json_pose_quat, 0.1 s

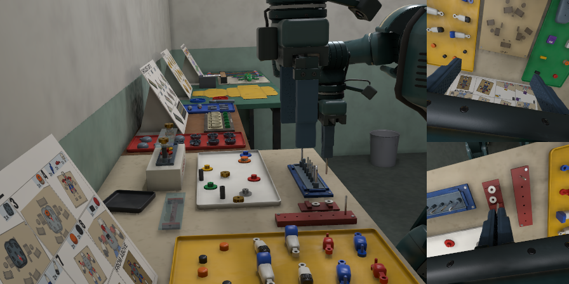R 284 -64 138, 0 0 -100, -3 100 0, 3. L 426 375 306, 0 0 -100, 0 100 0, 110. Base. Camera 514 904 429, 2 -97 -26, -100 -1 -4
{"right": {"position": [0.284, -0.064, 0.138], "rotation": [0.001, -0.014, 1.000, 0.002], "gripper": 0.003}, "left": {"position": [0.426, 0.375, 0.306], "rotation": [0.001, 0.000, 1.000, 0.000], "gripper": 0.110}, "base": [0.000, 0.000, 0.000]}

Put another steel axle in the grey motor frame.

{"right": {"position": [0.284, -0.102, 0.138], "rotation": [-0.001, -0.015, 1.000, 0.000], "gripper": 0.000}, "left": {"position": [0.426, 0.376, 0.305], "rotation": [0.000, 0.000, 1.000, 0.000]}}
